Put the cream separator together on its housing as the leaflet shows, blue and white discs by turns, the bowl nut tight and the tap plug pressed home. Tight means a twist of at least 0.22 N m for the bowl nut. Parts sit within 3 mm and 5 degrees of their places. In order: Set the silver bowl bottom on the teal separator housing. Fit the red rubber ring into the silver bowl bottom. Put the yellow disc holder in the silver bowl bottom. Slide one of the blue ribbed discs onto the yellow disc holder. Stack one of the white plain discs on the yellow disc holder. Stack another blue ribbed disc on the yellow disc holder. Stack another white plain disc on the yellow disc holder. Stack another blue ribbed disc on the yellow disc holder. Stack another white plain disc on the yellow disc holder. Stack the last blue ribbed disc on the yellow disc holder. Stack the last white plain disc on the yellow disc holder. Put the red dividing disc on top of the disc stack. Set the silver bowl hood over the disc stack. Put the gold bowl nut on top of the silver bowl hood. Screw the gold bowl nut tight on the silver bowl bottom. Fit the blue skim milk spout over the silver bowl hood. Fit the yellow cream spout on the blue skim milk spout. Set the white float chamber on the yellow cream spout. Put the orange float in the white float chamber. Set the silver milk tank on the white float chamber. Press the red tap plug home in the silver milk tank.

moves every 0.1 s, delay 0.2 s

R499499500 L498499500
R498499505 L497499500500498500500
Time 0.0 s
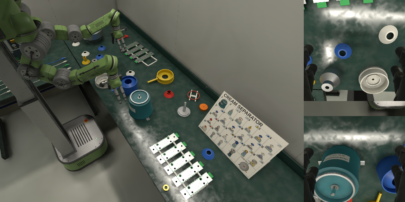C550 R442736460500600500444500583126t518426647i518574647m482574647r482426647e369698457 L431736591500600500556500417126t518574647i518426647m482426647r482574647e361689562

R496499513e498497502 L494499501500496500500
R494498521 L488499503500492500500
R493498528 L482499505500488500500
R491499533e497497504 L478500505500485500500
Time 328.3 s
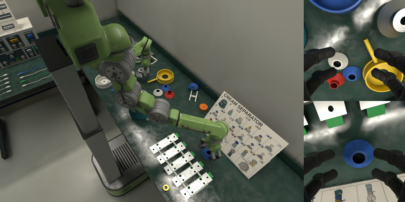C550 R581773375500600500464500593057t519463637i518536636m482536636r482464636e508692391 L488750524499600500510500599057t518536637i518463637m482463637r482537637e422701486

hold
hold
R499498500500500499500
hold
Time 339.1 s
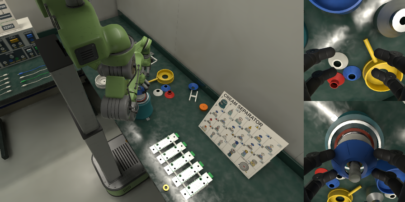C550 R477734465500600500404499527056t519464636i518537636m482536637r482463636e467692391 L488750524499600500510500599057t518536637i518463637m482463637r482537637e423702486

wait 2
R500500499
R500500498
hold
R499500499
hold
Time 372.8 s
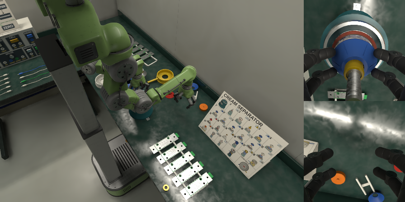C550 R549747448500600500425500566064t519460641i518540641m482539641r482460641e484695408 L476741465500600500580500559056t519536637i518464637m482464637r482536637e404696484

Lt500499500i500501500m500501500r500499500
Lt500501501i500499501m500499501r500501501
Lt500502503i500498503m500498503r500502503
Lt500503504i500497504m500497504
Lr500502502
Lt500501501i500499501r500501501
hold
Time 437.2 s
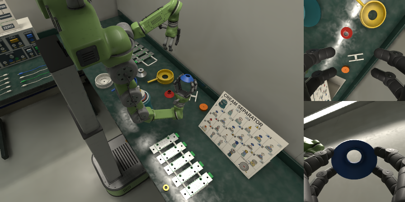C550 R547694448516404523579499439060t519462646i518538646m482537646r482462646e479712404 L530688516499600501547500589057t519537637i518463637m482463637r482536637e460651495

R486508519491493497500i502480496m502481496r502520496
R485509518491493497500i502480496m502481496r502520496
R485510517491493497500i502480496m502481496r502520496
R489507511494495498500i502480496m502481496r502520496
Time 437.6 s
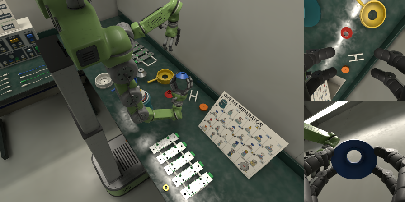C550 R542698456510408537584488448060t519462646i518538646m482537646r482462646e479712405 L530688516499600501547500588057t519537637i518463637m482463637r482536637e460651495

Ri502480496m502481496r502520496
R499499500499500500500i502480496m502481496r502520496
Ri502480496m502481496r502520496
R499499500i502480496m502481496r502520496
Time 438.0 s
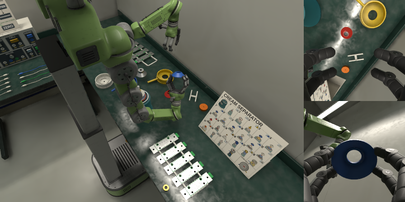C550 R537701461505411545587482455060t519462646i518538646m482537646r482462646e479712405 L530688516499600501547500589057t519537637i518463637m482463637r482536637e460651495

Ri502480496m502481496r502520496 L499499499
Ri502480496m502481496r502520496 L500499494498500500500
Ri502480496m502481496r502520496 L501499488495500500500
Ri502480496m502481496r502520496 L503498481492500500500
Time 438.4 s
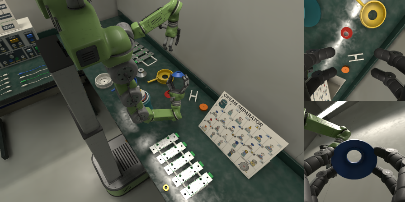C550 R538701462505411546587482455060t519462646i518538646m482537646r482462646e479712404 L530688516499600501547500589057t519537637i518463637m482463637r482536637e460651495

Ri502480496m502481496r502520496 L504496476490501500500
Ri502480496m502481496r502520496 L504496472488501500500
Ri502480496m502481496r502520496 L504496471487501500500
Ri502480496m502481496r502520496 L504496470487501500500
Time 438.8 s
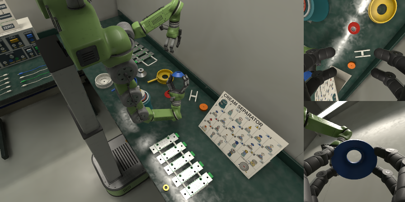C550 R538701462505411546587482455060t519462646i518538646m482537646r482462646e479712404 L532688509499600491547509588057t519537637i518463637m482463637r482536637e462650495

Ri503480496m503481496r503520496 L504496470487501501500
Ri503480496m503481496r503520496 L504497471487500501500
Ri503480496m503481496r503520496 L504497472488500500500
Ri503480496m503481496r503520496 L504498474488501500500
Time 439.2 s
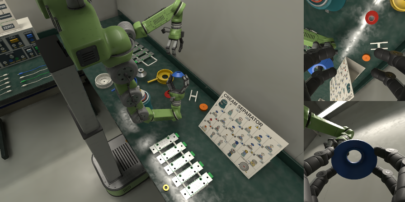C550 R538701462505411546587482455060t519462646i518538646m482537646r482462646e479712404 L534686496498596473548524584057t519537637i518463637m482463637r482536637e464649494

Ri503480496m503481496r503520496 L503499476489501500500
Ri503480496m503481496r503520496 L502502480493500500500
Ri503480496m503481496r503520496 L500503482496500500500
Ri503480496m503481496r503520496 L499504482
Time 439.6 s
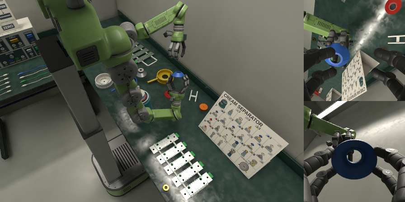C550 R538701462505411546587482455060t519462646i518538646m482537646r482462646e479712404 L536685485497591458549538579057t519537637i518463637m482463637r482536637e466650494

Ri503480496m503481496r503520496 L499504482e500507493
Ri503480496m503481496r503520496 L500505482
Ri503480496m503481496r503520496 L500506482e500506493
Ri503480496m503481496r503520496 L500508482
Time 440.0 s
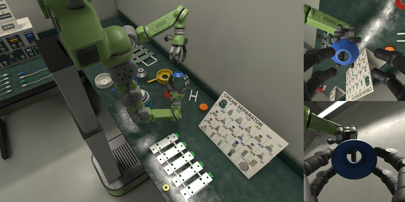C550 R538701462505411546587482455060t519462646i518538646m482537646r482462646e479712404 L537687477497589455549541577057t519537637i518463637m482463637r482536637e466654491

Ri503480496m503481496r503520496 L500508483
Ri503480496m503481496r503520496 L500507484
Ri503480496m503481496r503520496 L500505486
Ri503480496m503481496r503520496 L499503492
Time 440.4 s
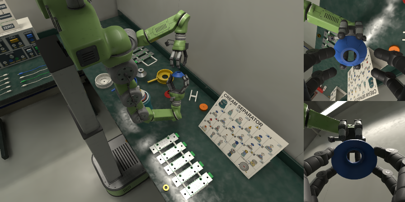C550 R538701461505411546587482455060t519462646i518538646m482537646r482462646e479712404 L538690469497589455549541577057t519537637i518463637m482463637r482536637e466657488

Ri503480496m503481496r503520496
Ri503480496m503481496r503520496 L498500500
Ri503480496m503481496r503520496
Ri503480496m503481496r503520496
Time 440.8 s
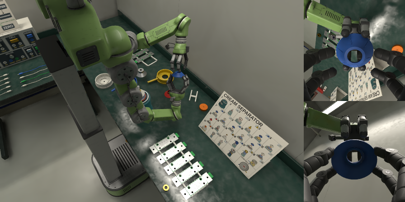C550 R538701461505411546587482455060t519462646i518538646m482537646r482462646e479712404 L538692466497589455549541577057t519537637i518463637m482463637r482536637e467659487

Ri503480496m503481496r503520496 L498503499
Ri503480496m503481496r503520496 L498507497
Ri503480496m503481496r503520496 L498509495
Ri503480496m503481496r503520496 L498509494
Ri503480496m503481496r503520496 L498510495
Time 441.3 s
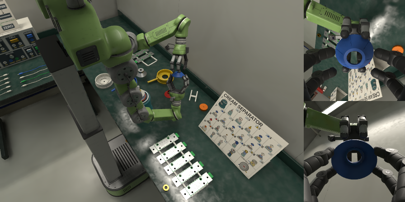C550 R538701462505411546587482455060t519462646i518538646m482537646r482462646e479712404 L538694465497589455548541577057t519537637i518463637m482463637r482536637e466661486

Ri503480496m503481496r503520496 L497509496
Ri503480497m503481497r503520496 L498505498
Ri503480497m503481497r503520496 L498502499
Ri503480496m503481496r503520496
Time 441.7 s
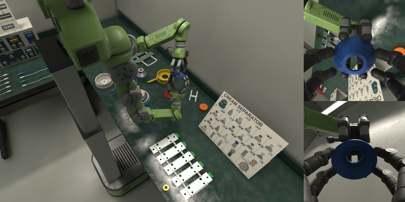C550 R538701461505411546587482455060t519462646i518538646m482537646r482462646e479712404 L538698463497589455549541577057t519537637i518463637m482463637r482536637e466664485

Ri503480496m503481496r503520496
Ri503480496m503481497r503520496
Ri503480496m503481497r503520496 L499500500
Ri503480496m503481497r503520496 L499502500
Ri503480496m503481496r503520496 L499503499
Ri503480496m503481496r503520496 L498502498
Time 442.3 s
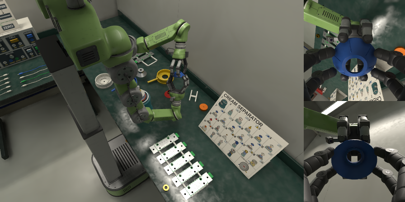C550 R538701461505411546587482455060t519462646i518538646m482537646r482462646e479712404 L538699463497589455549541577057t519537637i518463637m482463637r482536637e466665485

Ri503480496m503481496r503520496
Ri503480496m503481496r503520496
Ri503480496m503481497r503520496
Ri503480496m503481497r503520496
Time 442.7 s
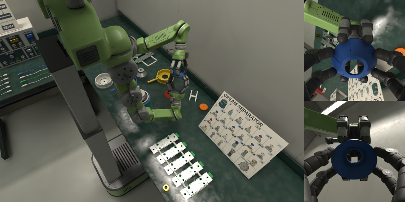C550 R538701461505411546587482455060t519462646i518538646m482537646r482462646e479712404 L538700462497589455549541577058t519537637i518463637m482463637r482536637e466666485

Ri503480496m503481497r503520496
Ri503480496m503481496r503520496
Ri503480496m503481496r503520496 L499500500t500499499i500502499m500502499r500499499
Ri503480496m503481496r503520496 Lt500496498i500506499m500505499r500495499
Ri503480496m503481497r503520496 Lt500495498i500508499m500508499r500493499
Ri503480496m503481497r503520496 L498500500t500494498i500509498m500509498r500492498
Ri503480496m503481497r503520496 Li500510498
Ri503480496m503481496r503520496
Ri503480496m503481496r503520496
Ri503480496m503481496r503520496
Ri503480496m503481497r503520496
Ri503480496m503481497r503520496 L499500500
Ri503480496m503481497r503520496
Rt500506500i502490499m502490499r502510499
Rt500499500i500499500m500499500r500500501
Ri500501500m500501500r500499500
Rt500499500i500501500m500501500r500499500
Rt500498500i500502500m500502500r500498500
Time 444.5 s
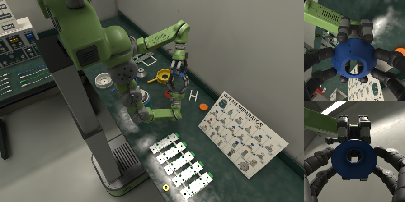C550 R538701461505411546587482455063t519460646i518539646m482539646r482461647e479712404 L538700462497589455549541577057t519536636i518463637m482464636r482536637e466666485

Rt500497500i500502500m500502500r500498500
Rt500495500i500506500m500506500r500495500
Ri500505500m500505500
Ri500503500m500503500r500497500
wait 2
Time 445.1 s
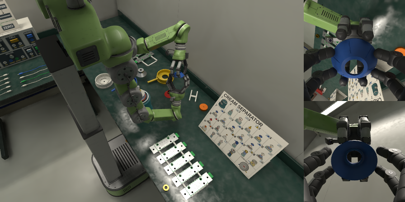C550 R538701461505411545587482455073t519456646i518544646m482544646r482456647e479712404 L538700462497589455549541577057t519536636i518463637m482464636r482536637e466666485

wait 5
R498499501
hold
hold
hold
R499504497
R499509495
R499512494
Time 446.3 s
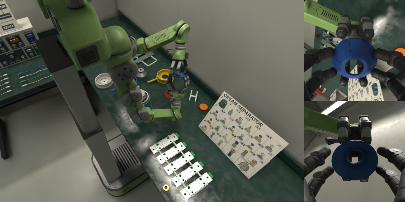C550 R538701462505411546587482455074t519455646i518545646m482545646r482455647e479712404 L538700462497589455549541577057t519536636i518463637m482464636r482536637e466666485

R500510492501501500500 Lt500495500r500492499
R508501483504506500500
R518491474507512501500
R521487469509515502500
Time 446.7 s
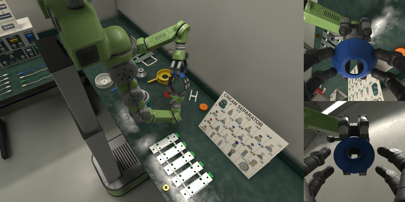C550 R538706459505411545587482454074t519455646i518545646m482545646r482455647e482711405 L538700462497589455549541577057t519536636i518463637m482464636r482536637e466666485

R520487468510515502500
R519488470510515501500
R518489470509514501500
R517491468509514502500
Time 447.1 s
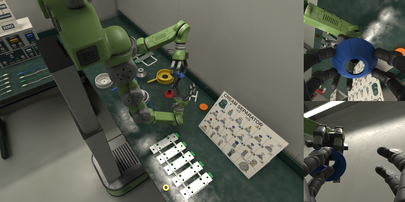C550 R546702447514407533577490437074t519455646i518545646m482545646r482455647e482711404 L538700462497589455549541577057t519536637i518464637m482465636r482537637e466666485

R516491464509515503500
R515492462510516503500
R514493461510516502500
R512494462510515502500
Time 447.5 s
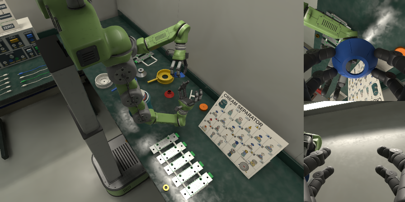C550 R555698433522404518563500422074t519455646i518545646m482545646r482455647e482711403 L538700462497589455549541577056t519536637i518464637m482465636r482537637e466666485

R510495462511515502500
R507497462511515503500
R505497462510515503500
R503497461510515502500
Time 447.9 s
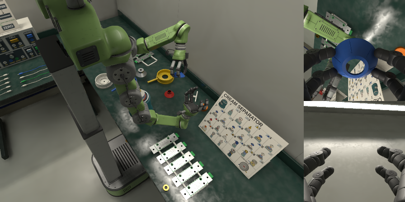C550 R561696416526404499544513411074t519455646i518545646m482545646r482455647e483711402 L538700462497589455549541577056t519536637i518464637m482465636r482537637e466666485

R502497461511515502500
R501499461511515503500
R499501461511514503500
R497501461511514502500
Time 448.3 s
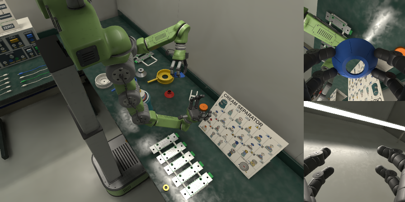C550 R563695400527406480524527407074t519455646i518545646m482545646r482455647e482711401 L538700462497589455549541577056t519536637i518464637m482465636r482537637e466666485

R496502461511514502500
R495504462511514503500
R494505462511514503500
R492506462511514502500 L495501502501500499500
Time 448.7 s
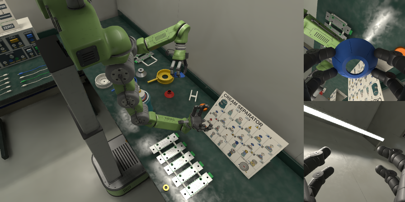C550 R563696383525411461504541409074t519455646i518545646m482545646r482455647e482711400 L538700462497589455549541577056t519536637i518464637m482465636r482537637e466666485

R491507462511513502500 L492502503503501499500
R490508462512514502500 L489504504505501499500
R487509461513514503500 L487504505507502499500
R486509463513514502500 L485506506508502499500
